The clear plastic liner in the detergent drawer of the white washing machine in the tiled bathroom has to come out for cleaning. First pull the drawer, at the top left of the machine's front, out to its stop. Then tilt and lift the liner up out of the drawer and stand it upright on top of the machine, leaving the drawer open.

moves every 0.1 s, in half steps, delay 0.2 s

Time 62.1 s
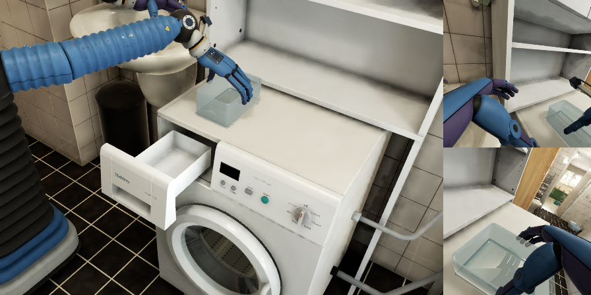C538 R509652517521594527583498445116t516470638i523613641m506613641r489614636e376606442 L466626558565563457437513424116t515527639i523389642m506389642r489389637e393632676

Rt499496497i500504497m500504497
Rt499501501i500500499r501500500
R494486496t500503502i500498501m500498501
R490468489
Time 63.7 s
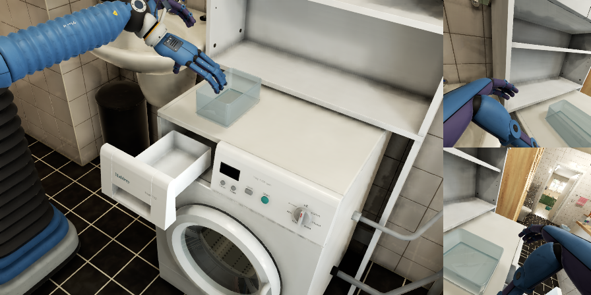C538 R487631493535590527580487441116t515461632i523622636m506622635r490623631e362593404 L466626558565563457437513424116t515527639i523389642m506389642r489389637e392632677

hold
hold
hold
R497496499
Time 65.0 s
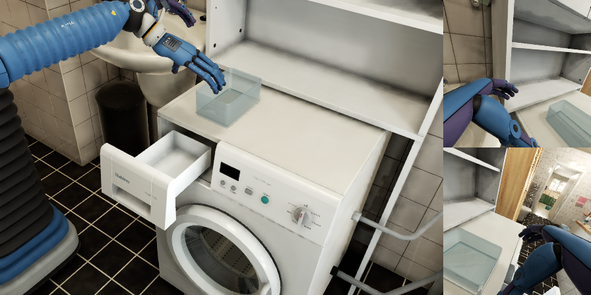C538 R487631492534590527580488441116t515461632i523622636m506622635r490623631e361593404 L466626558565563457437513424116t515527639i523389642m506389642r489389637e392632677

done
